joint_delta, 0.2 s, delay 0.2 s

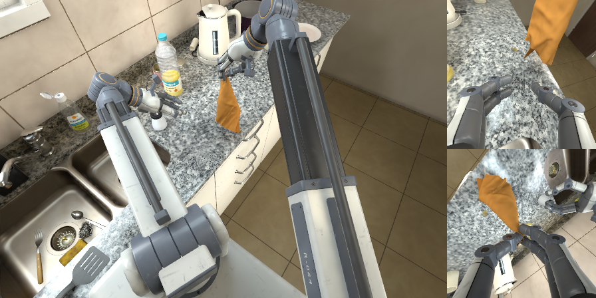R joints -43 107 256 25 -88 -94, 505 399 1169, -8 51 -85, -75 53 39, 0, tips 0 -6 146, 12 4 147, -12 5 148. L joints 68 93 37 50 -95 8, 390 509 1049, 68 -35 -64, -36 -93 12, 30, tips 0 24 146, 12 -23 147, -12 -23 146. Torso joints 675. Camera 18 45 1634, 46 34 -82, 60 -80 0

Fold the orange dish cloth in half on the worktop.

R500486497495499466500t500506497i500494498m500494498 L521405504627490332499t500500500i500500500m500500500
